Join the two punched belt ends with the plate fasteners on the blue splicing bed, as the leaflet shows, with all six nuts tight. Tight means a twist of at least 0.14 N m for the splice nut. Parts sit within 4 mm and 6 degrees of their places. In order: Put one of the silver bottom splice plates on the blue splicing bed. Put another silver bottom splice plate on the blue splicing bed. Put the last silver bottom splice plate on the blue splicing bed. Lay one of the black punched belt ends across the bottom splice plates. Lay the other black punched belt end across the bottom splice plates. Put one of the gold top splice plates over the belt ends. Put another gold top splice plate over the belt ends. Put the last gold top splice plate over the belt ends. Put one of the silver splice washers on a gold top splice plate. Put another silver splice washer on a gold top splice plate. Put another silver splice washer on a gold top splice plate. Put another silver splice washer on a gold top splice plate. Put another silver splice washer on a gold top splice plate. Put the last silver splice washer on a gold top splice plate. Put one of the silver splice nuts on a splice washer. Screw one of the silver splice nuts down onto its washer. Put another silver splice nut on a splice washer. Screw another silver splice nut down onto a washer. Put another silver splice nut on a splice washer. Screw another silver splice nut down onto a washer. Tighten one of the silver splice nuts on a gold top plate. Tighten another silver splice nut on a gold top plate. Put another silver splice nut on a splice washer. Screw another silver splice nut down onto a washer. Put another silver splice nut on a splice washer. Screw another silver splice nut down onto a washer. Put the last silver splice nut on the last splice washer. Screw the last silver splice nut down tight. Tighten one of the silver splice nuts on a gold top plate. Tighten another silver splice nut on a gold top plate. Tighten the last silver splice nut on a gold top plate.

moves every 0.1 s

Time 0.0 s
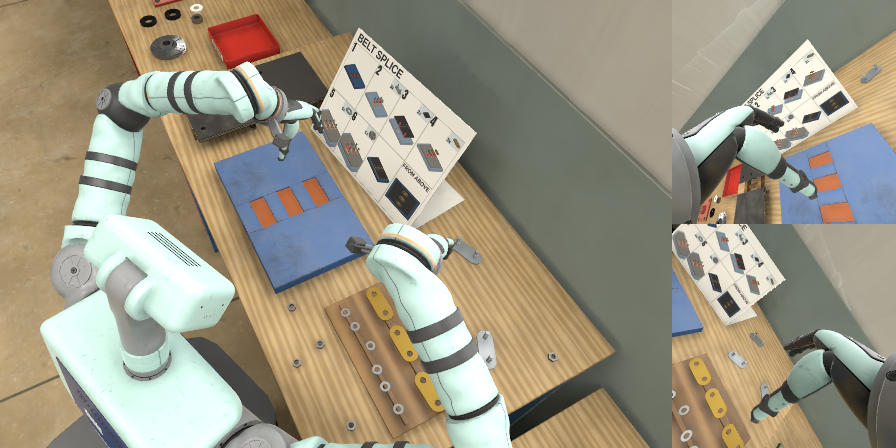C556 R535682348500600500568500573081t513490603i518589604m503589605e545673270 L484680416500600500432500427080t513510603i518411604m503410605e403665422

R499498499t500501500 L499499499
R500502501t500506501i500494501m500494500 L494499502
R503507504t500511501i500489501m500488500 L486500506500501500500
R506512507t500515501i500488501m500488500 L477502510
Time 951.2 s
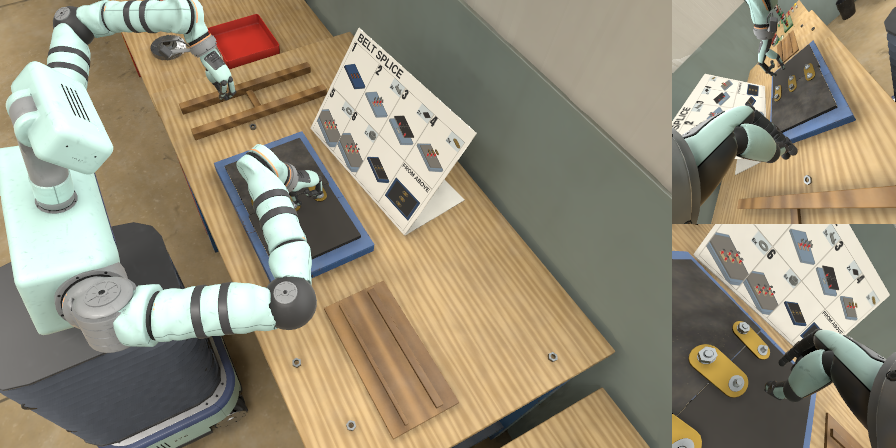C556 R484737422501600500588499547016t513519604i513560605m505536562e480696340 L431721491499600500422499563000t511453600i516467602m504463603e344689516

R496500450499489501500
R497500449500489500500
R498501449499490500500
R497501450499490501500
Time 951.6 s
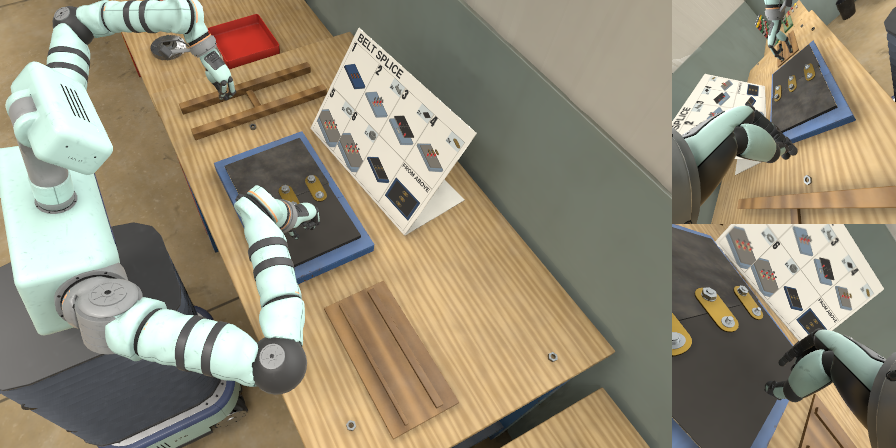C556 R483737400501600500579499561016t513519604i513560605m505536562e477697314 L431721490499600500422499563000t511453600i516467602m504463603e344689516

R497500451499489501500
R497499451499489501500
R496499451500490501500
R497499451500490501500
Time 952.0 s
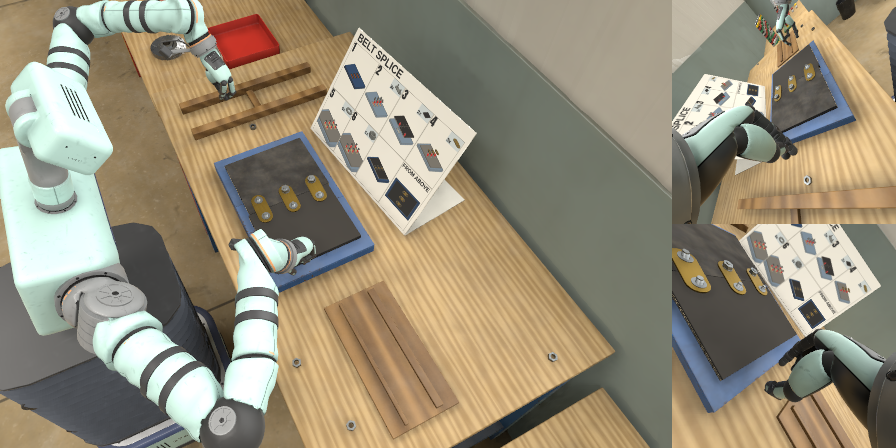C556 R482737379501600500569499573016t513519604i513560605m505536562e463692289 L431721490499600500422499563000t511453600i516467602m504463603e344689516

R498500451499489501500
R498500452499489501500
R497499453500489501500
R496499452500489500500
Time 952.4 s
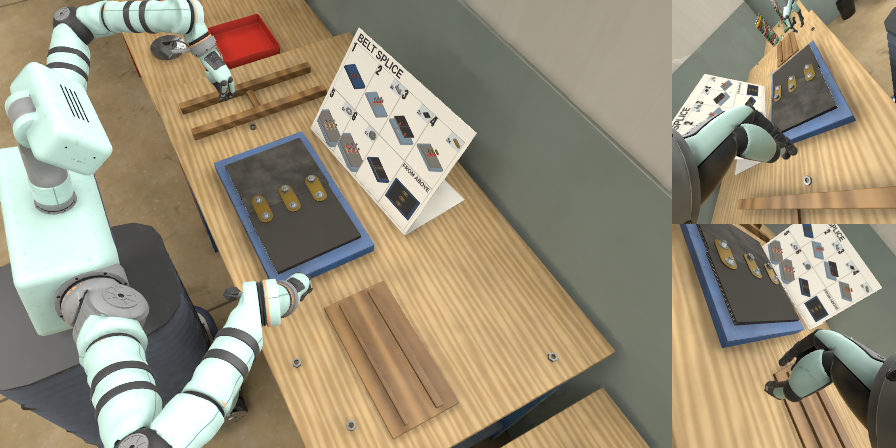C556 R481738358500600500555500584016t513519604i513560605m505536562e440677275 L431721490499600500422499563000t511453600i516467602m504463603e344689516

R497500450500490500500
R498502450500491500500e462487492
R497507454500491500500
R497517467499493501500
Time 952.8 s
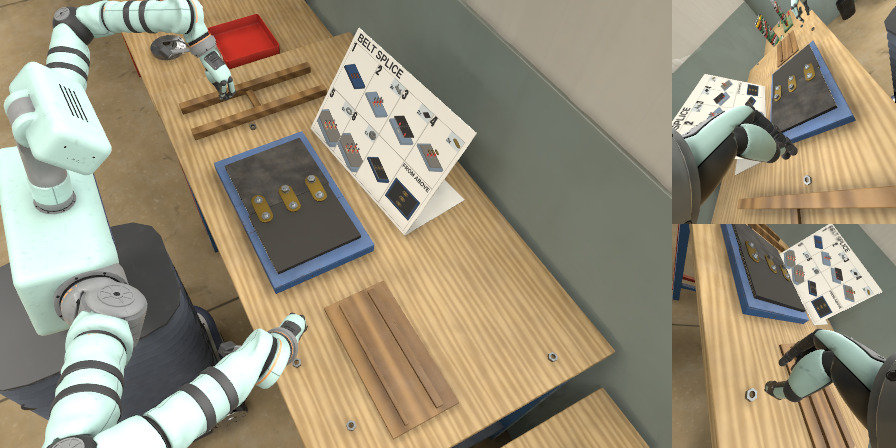C556 R480740340501600500544499590016t513519604i513560605m505536562e422669271 L431721490499600500422499563000t511453600i516467602m504463603e344689516

R498526481499496501500
R499527491
R499523497
R498517499
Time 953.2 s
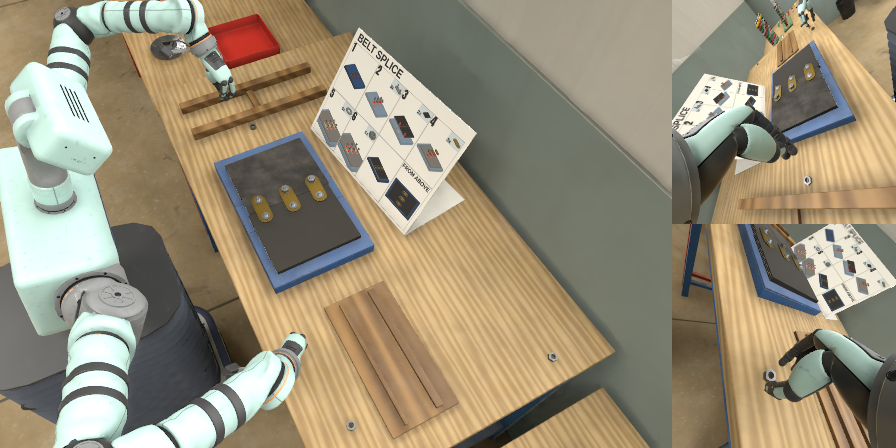C556 R479752335500600500541500591016t513519604i513560605m505536562e424671271 L431721490499600500422499563000t511453600i516467602m504463603e344689516

R498511500
R499505500
hold
hold
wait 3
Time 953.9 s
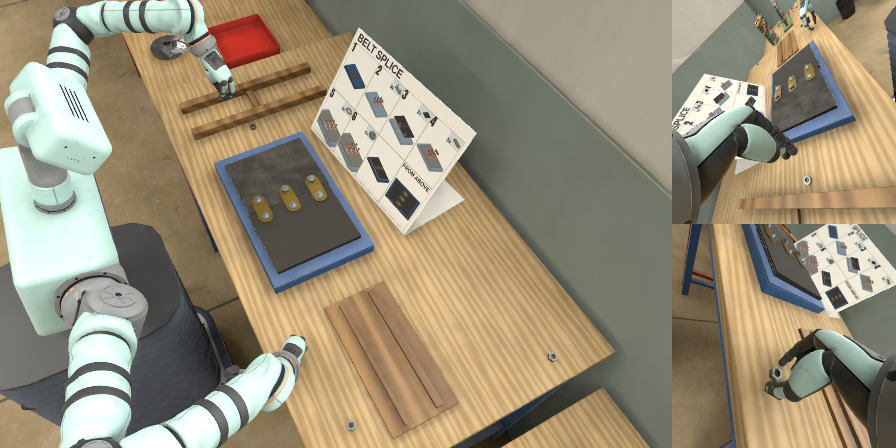C556 R479755335500600500541500591016t513519604i513560605m505536562e426672271 L431721490499600500422499563000t511453600i516467602m504463603e344689516

R499498500
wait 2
R502500502
R505502503
R503503502
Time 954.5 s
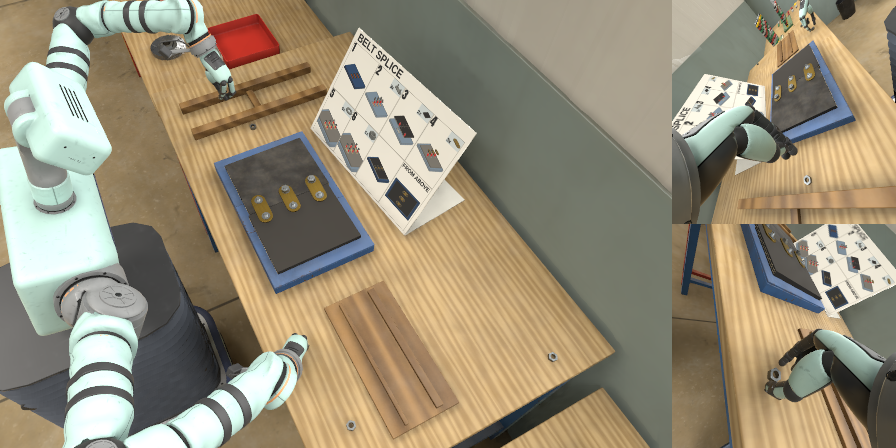C556 R480755336500600500541500591016t513519604i513560605m505536562e428673271 L431721490499600500422499563000t511453600i516467602m504463603e344689516

R500502500
R499501500
R499500500
R499500500
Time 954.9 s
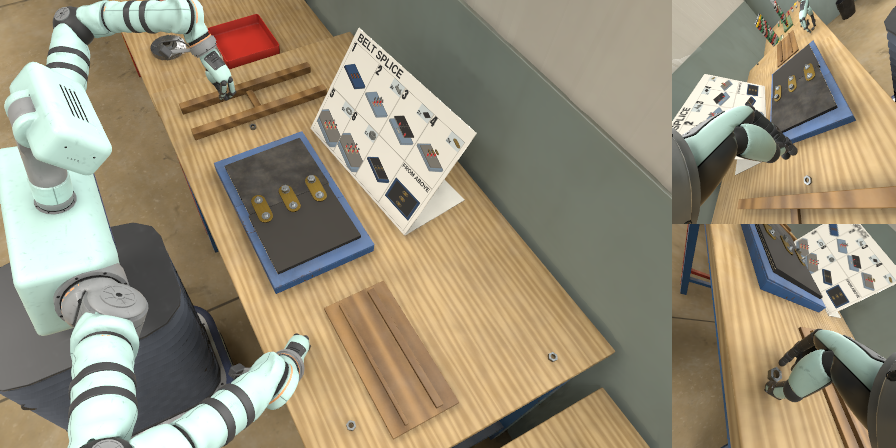C556 R481756336500600500541500591016t513519604i513560605m505536562e429673271 L431721490499600500422499563000t511453600i516467602m504463603e344689516

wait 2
Rt500505500i500495500
hold
Ri500495500
Rt500504500i501494500
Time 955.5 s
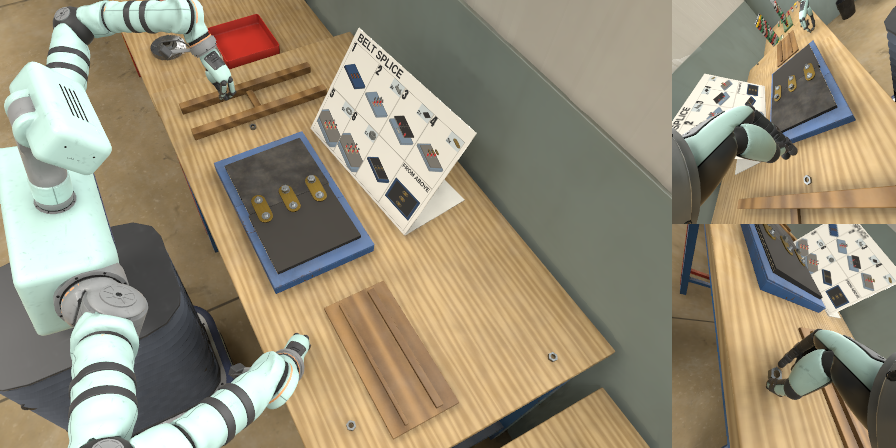C556 R481756336500600500541500591011t513523604i512557606m505536562e429673271 L431721490499600500422499563000t511453600i516467602m504463603e344689516

Rt500503500i501494500
Rt500503500i501494500
Rt500504500i501493499
Rt500501500i500497499
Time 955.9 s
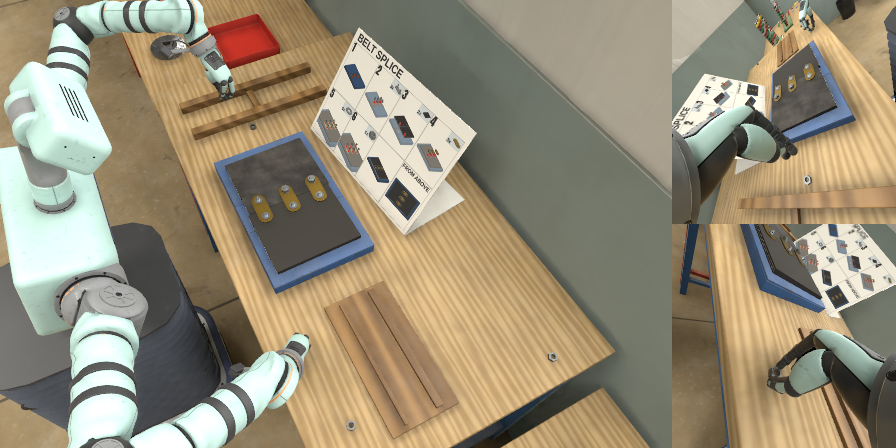C556 R481756336500600500541500591006t513526605i513553606m505537563e429673271 L431721490499600500422499563000t511453600i516467602m504463603e344689516

Rt500504499i501493498m500500499
Rt500506498i501491497m500500497
hold
Rt500507498m500500497
Rt501507498m500500497
hold
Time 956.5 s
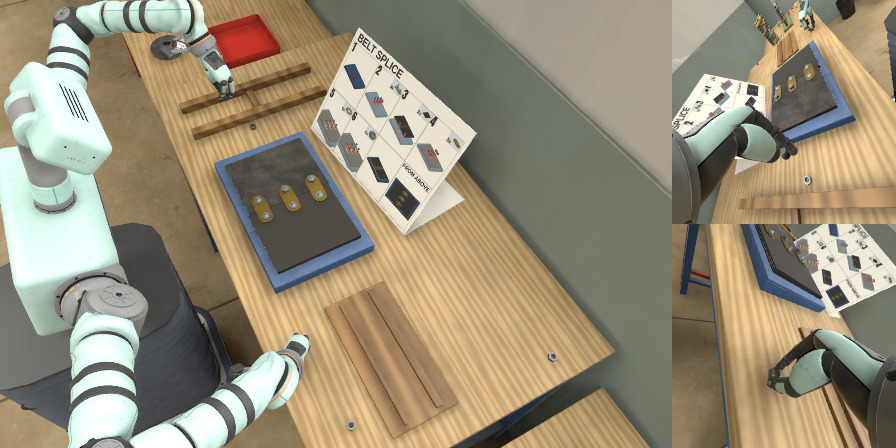C556 R481756336500600500541500591006t513526604i513552605m505537559e429673271 L431721490499600500422499563000t511453600i516467602m504463603e344689516

Rm500500497
R499499499
R499496499
R500493499m500500498
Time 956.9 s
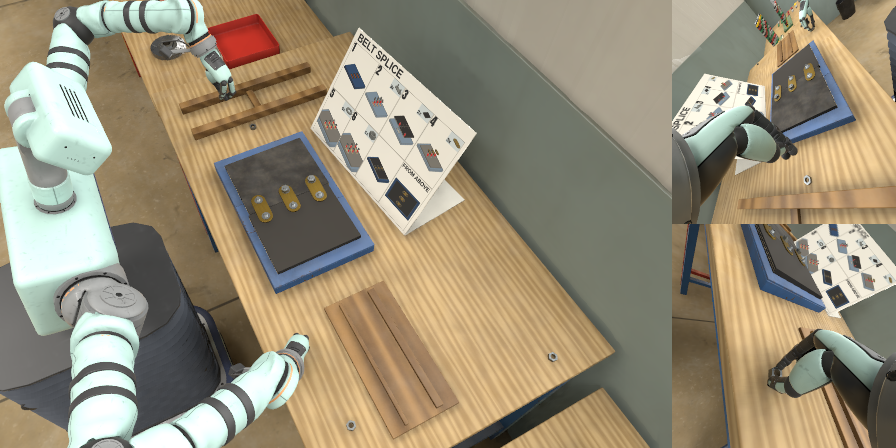C556 R481756336500600500541500591006t513526604i513551605m505537556e429673271 L431721490499600500422499563000t511453600i516467602m504463603e344689516

R500491500
R500492500
hold
R499498499
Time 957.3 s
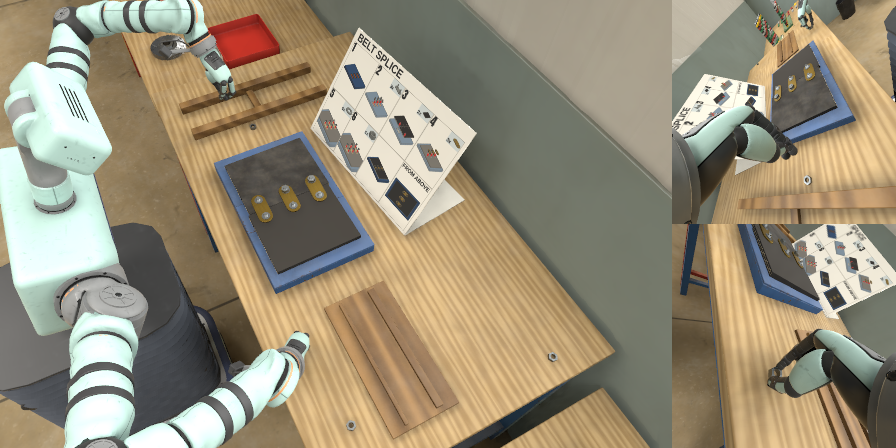C556 R481753336500600500541500591006t513526604i513552605m505537555e428673271 L431721490499600500422499563000t511453600i516467602m504463603e344689516

hold
hold
R499492500
R499484500
R499478500
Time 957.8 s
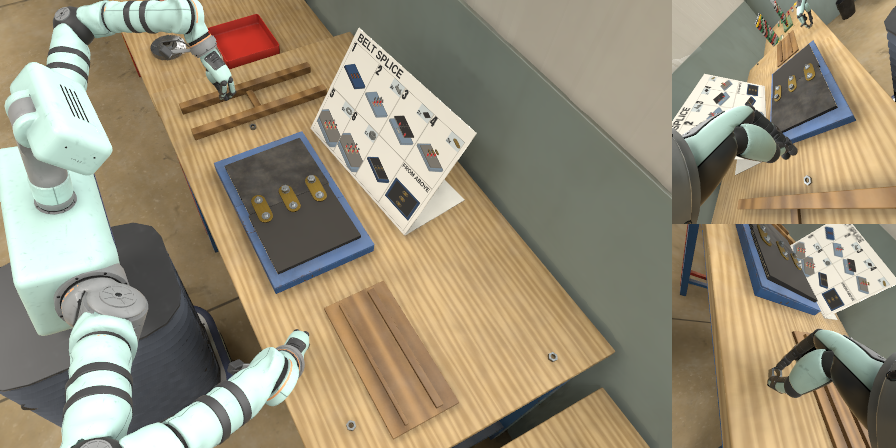C556 R481751336500600500541500591006t513526604i513552605m505537555e426672271 L431721490499600500422499563000t511453600i516467602m504463603e344689516

R499474500500501500500
R500470506500502500500
R501469514500502500500
R502480526
